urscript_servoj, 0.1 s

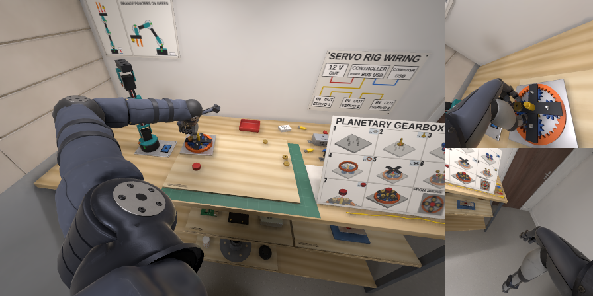R joints 38 123 -29 123 108 -51 18, 390 -434 268, 0 0 -100, 100 0 0, 96, tips 15 -12 123, 21 106 124, 4 106 125, -13 107 122, -28 104 102. L joints 50 95 -66 95 53 -69 90, 405 671 56, 0 0 -100, -22 -98 0, 16, tips 15 -25 125, 15 -70 126, 7 -44 74, -10 -41 66, -22 -39 59. Torso joints 585. Base. Head 52 40. Camera 104 67 546, 47 60 -64, 79 -62 0
servoj([0.6575, 2.1468, -0.5058, 2.1538, 1.8806, -0.8888, 0.3163]) # right
rq_move(0) # right
set_thumb([0.015, -0.012, 0.123]) # right
set_index([0.021, 0.106, 0.124]) # right
set_middle([0.004, 0.106, 0.125]) # right
set_ring([-0.013, 0.107, 0.122]) # right
set_little([-0.028, 0.104, 0.102]) # right
servoj([0.8759, 1.6572, -1.1585, 1.6575, 0.9253, -1.2123, 1.5780]) # left
rq_move(211) # left
set_thumb([0.015, -0.025, 0.125]) # left
set_index([0.015, -0.070, 0.126]) # left
set_middle([0.007, -0.044, 0.074]) # left
set_ring([-0.010, -0.041, 0.066]) # left
set_little([-0.022, -0.039, 0.059]) # left
set_torso([0.585])
set_base([0.000, 0.000, 0.0000])
set_head([0.9052, 0.6963])

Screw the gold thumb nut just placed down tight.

servoj([0.6588, 2.1468, -0.5072, 2.1534, 1.8813, -0.8887, 0.3151]) # right
servoj([0.8742, 1.6598, -1.1602, 1.6616, 0.9252, -1.2144, 1.5790]) # left
rq_move(213) # left
set_thumb([0.015, -0.025, 0.124]) # left
set_index([0.015, -0.068, 0.126]) # left
set_middle([0.006, -0.044, 0.074]) # left
set_little([-0.021, -0.039, 0.059]) # left
